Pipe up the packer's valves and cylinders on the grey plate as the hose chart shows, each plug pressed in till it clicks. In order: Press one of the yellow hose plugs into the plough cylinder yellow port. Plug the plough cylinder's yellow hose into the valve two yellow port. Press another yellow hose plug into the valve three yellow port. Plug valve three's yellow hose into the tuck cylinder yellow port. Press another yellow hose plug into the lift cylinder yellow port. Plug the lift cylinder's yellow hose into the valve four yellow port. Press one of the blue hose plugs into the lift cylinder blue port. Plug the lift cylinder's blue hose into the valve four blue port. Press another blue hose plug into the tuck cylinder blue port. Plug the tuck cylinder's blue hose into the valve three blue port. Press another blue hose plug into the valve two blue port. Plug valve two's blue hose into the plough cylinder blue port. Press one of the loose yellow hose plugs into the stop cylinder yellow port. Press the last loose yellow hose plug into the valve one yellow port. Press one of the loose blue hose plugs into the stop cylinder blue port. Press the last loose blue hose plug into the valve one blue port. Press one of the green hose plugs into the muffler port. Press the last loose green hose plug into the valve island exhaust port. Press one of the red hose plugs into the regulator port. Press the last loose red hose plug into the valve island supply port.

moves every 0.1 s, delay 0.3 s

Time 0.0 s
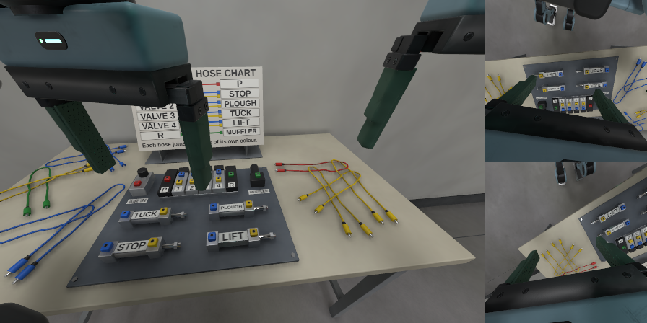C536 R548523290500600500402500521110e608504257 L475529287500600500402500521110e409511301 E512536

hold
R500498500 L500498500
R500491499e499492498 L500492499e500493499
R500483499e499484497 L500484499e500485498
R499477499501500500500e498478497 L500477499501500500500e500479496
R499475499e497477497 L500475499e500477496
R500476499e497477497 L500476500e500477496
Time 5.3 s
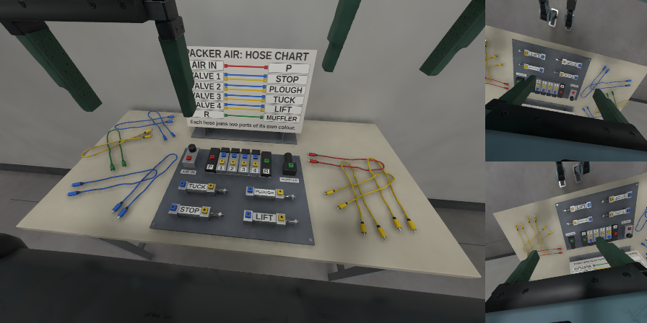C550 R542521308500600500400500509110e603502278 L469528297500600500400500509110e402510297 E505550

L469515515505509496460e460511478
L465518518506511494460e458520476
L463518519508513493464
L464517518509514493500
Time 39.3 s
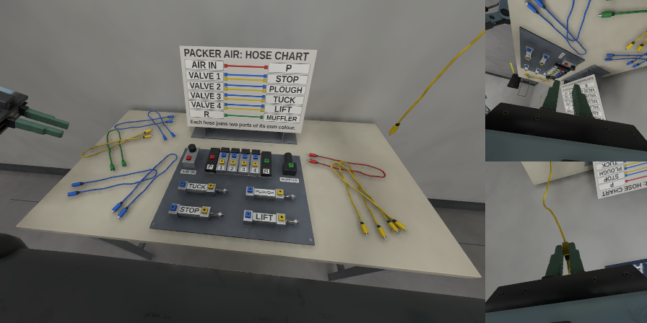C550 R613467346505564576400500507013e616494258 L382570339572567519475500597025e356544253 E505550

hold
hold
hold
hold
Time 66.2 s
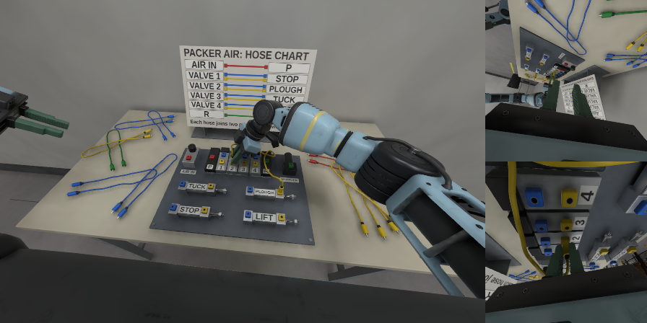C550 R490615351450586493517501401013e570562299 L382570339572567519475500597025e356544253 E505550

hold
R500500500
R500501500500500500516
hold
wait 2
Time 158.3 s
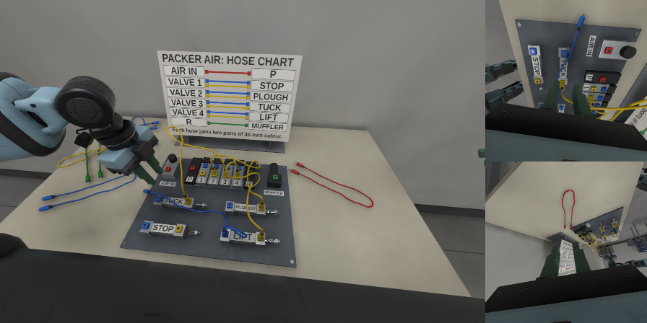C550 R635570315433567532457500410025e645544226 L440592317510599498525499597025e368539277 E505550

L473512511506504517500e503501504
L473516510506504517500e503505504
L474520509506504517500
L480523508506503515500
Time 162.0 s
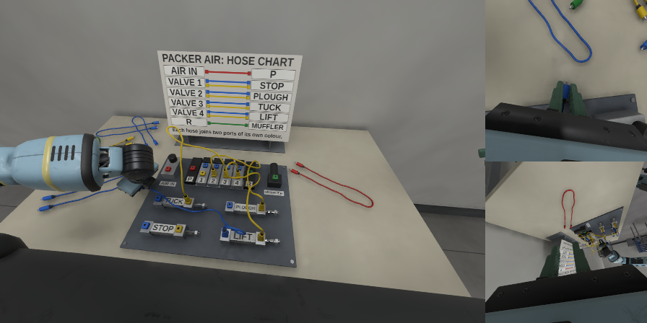C550 R635570315433567532457500410025e645544226 L408626329453586519538500593012e373548283 E505550

hold
L500499500
L500494499
L500487498
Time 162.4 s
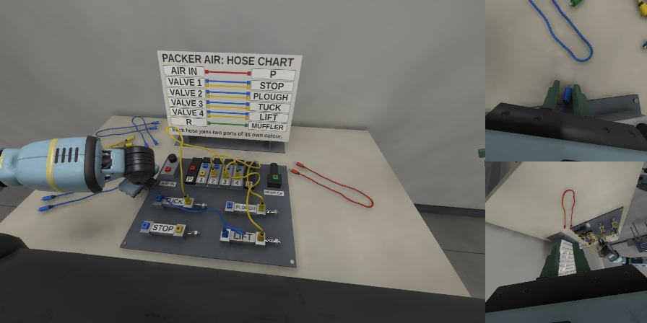C550 R635570315433567532457500410025e645544226 L408627330453586520538500593025e373549283 E505550

L500483498
L500483498
L500487498
L500491499
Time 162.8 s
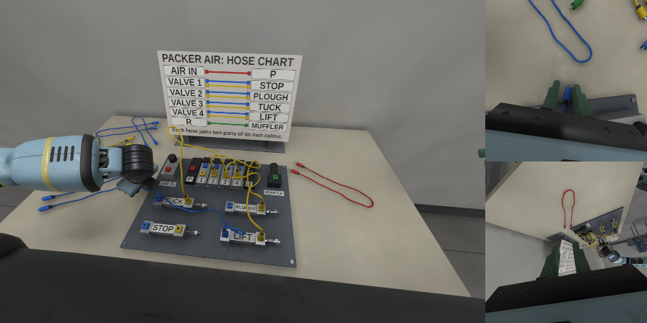C550 R635570315433567532457500410025e645544226 L408625329453586520538500593025e372548282 E505550

hold
L500499500
hold
hold
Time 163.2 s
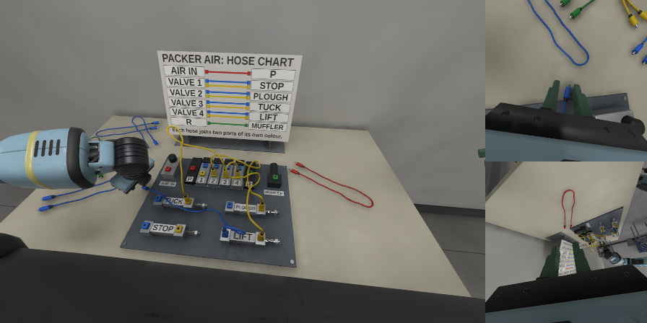C550 R635570315433567532457500410025e645544226 L408618328453586520538499593025e371546281 E505550

L502504501500502500500
L505509502500504500500
L508515502500506500500
L508519502500508500500e507505507
L505518502500506500500
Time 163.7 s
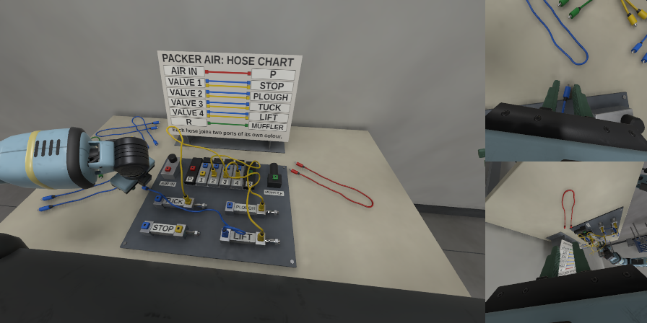C550 R635570315433567532457500410025e645544226 L409620329453586521540500591025e372547282 E505550

L502513501
L500509500
L500505500
hold
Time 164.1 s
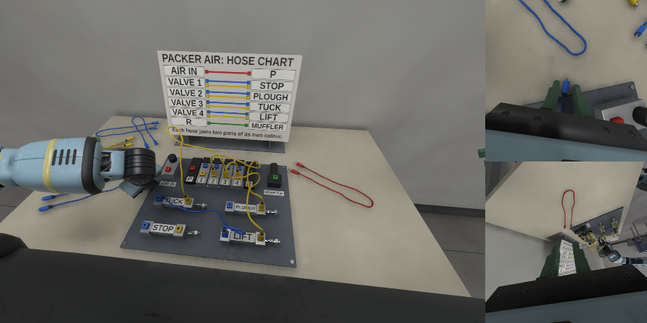C550 R635570315433567532457500410025e645544226 L412627329455586524547500588025e373548284 E505550

hold
L500500500500500500474
hold
hold
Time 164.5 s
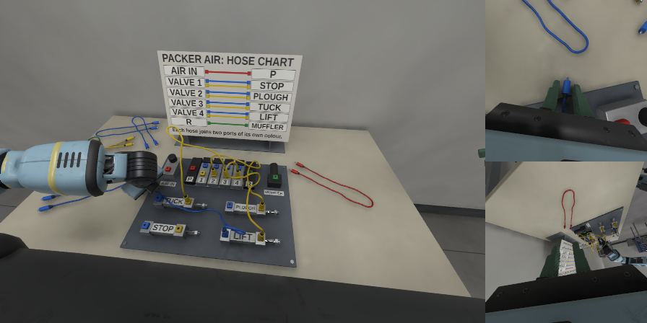C550 R635570315433567532457500410025e645544226 L412629329455586525547500588025e374549284 E505550

hold
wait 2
L500491500
L500481500
L502469501499500499500
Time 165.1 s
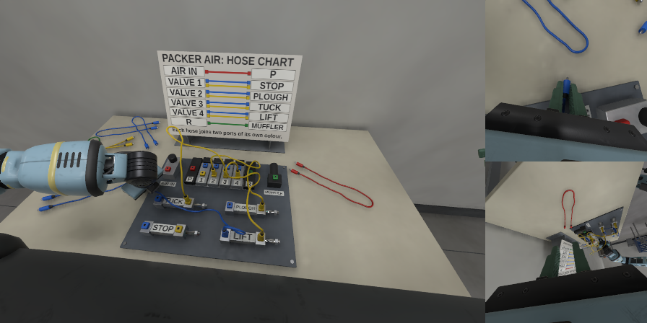C550 R635570315433567532457500410025e645544226 L412629329455586524547500588012e374549284 E505550

L505461502497501497500
L507454502495502495500
L508451502493503493500e495478493
L510448502492503490500e496477493
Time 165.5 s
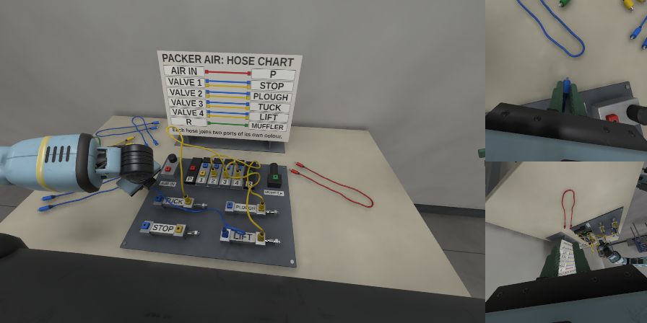C550 R635570315433567532457500410025e645544226 L412621330456586524547500588012e372546283 E505550

L511448503491503489500e496481494
L515450504490504488500e502483500
L522452507489505487500e508482507
L532462512489505487500
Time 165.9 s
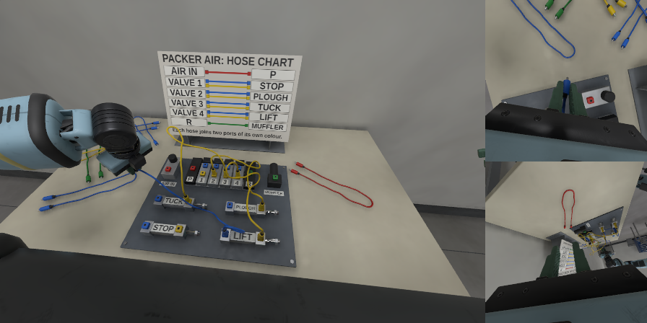C550 R635570315433567532457500410025e645544226 L416600331466593518551502586012e370538279 E505550

L541477515489505487500
L548487518489505486500
L550495519489505486500
L549500519489505486500e535503529
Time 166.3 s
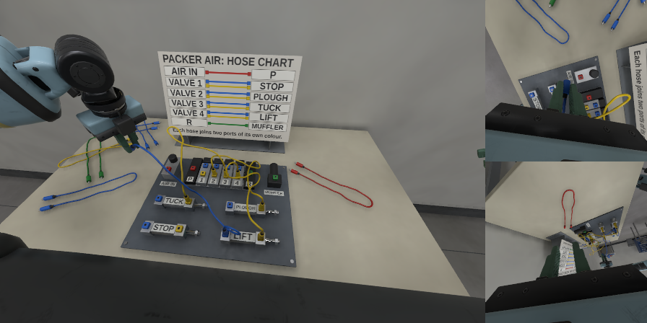C550 R635571315433567532457500410025e645544226 L426580334486599504558505582012e374531283 E505550

L549500519489505486500e537504527
L550499519489505486500e541505526
L552499519490505486500
L551502520490504487500
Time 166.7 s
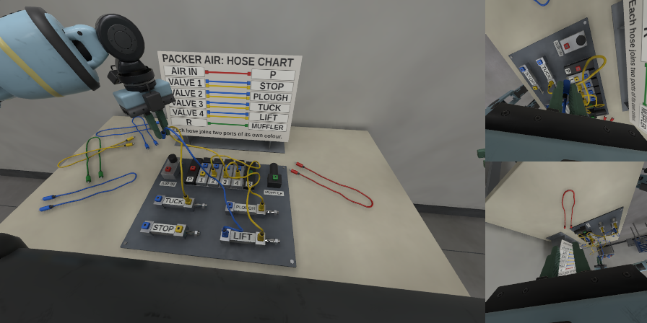C550 R635570315433567532457500410025e645544226 L447576342506599487565506576012e388530296 E505550

L549506520490504488500
L543517517491504489500
L536530512492503490500
L528541503493503491500
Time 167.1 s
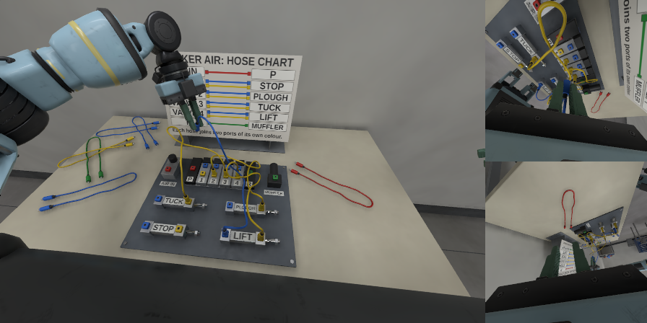C550 R635570315433567532457500410025e645544226 L469576351525592469572504570012e408534307 E505550

L520546494494502492500e514528502
L516543487497501495500e500524500
L514535484e494519499
L513527485
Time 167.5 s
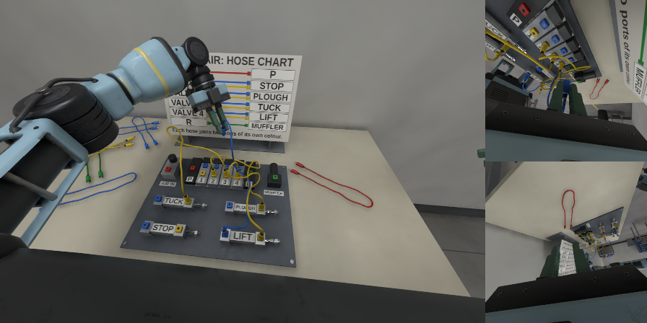C550 R635570315433567532457500410025e645544226 L486587355536582456576501565012e428545312 E505550

L511524487
L509518490
L507514492
L505510495
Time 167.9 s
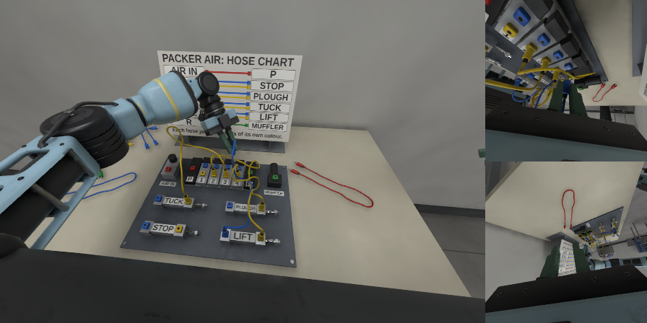C550 R635570315433567532457500410025e645544226 L493603349539579453577499564012e427553312 E505550

L503506496
hold
L500501500
hold
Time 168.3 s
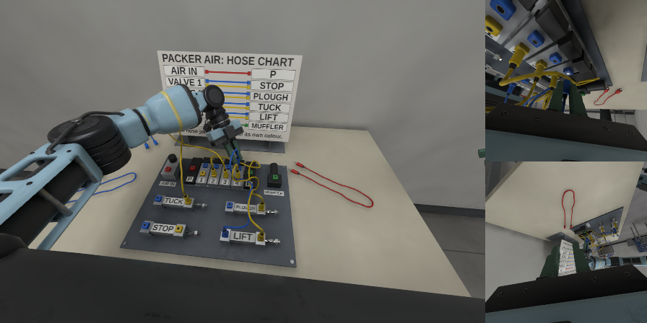C550 R635570315433567532457500410025e645544226 L496610346539579453577500564012e427557311 E505550

hold
L500502500
L501504500499500501500
L501505500
L500506500
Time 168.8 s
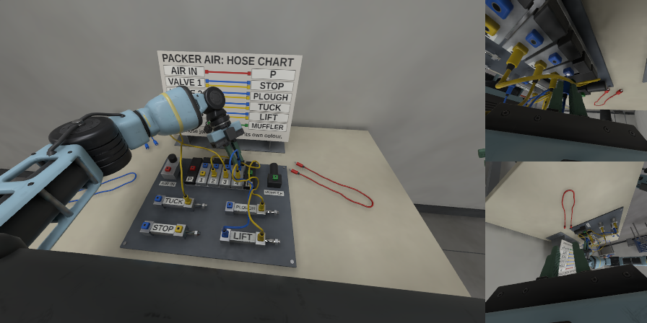C550 R635570315433567532457500410025e645544226 L496611345539579453577500564012e427557311 E505550

L500508500
L500510500
L500512500
L500514500
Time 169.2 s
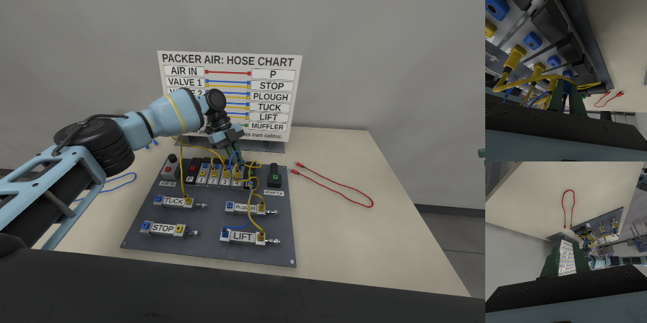C550 R635570315433567532457500410025e645544226 L497612345539579453577501564012e428558311 E505550

L500512500
hold
L500507501
L500503501
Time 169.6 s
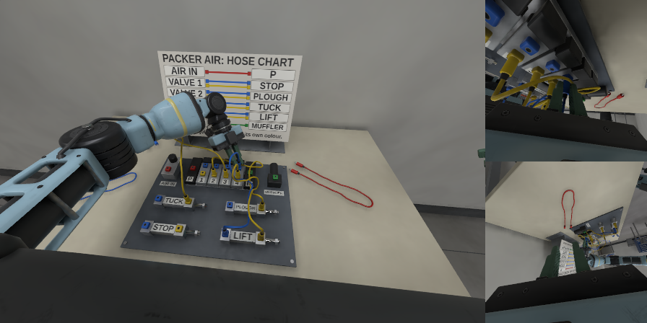C550 R635570315433567532457500410025e645544226 L497615346539579452577500564012e429560311 E505550

L500500500
L500499500
L500498501
hold
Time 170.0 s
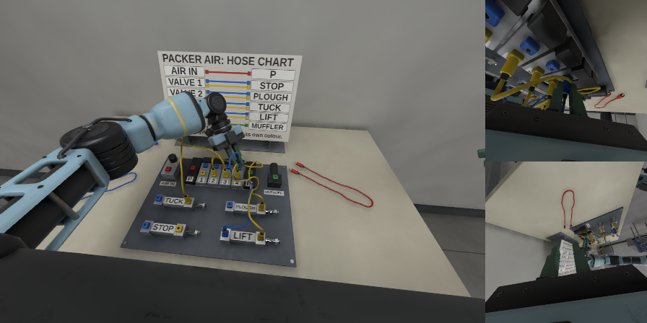C550 R635570315433567532457500410025e645544226 L497615345539579452577501564012e429560311 E505550

hold
hold
L500499500
L500500500500500500516e499496500
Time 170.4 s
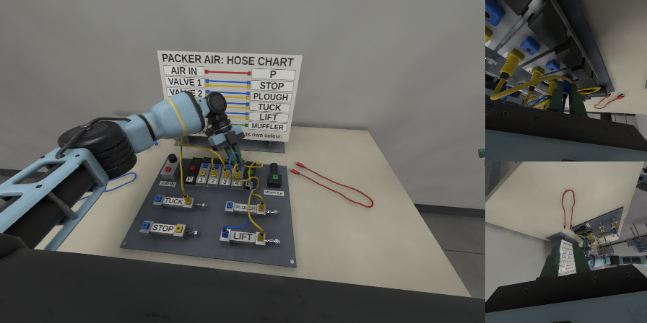C550 R635570315433567532457500410025e645544226 L497615345538579453577501564012e429560311 E505550

hold
hold
L500501500
L499500501
L496494504
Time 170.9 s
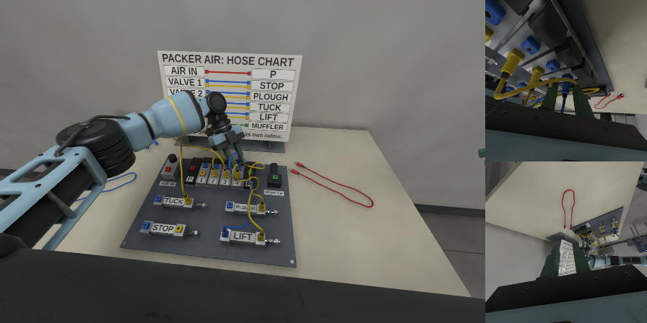C550 R635570315433567532457500410025e645544226 L497614345538579453577501564028e429559311 E505550

L493485509
L488475515
L484468519
L482461521502499501500
L481455520503498502500
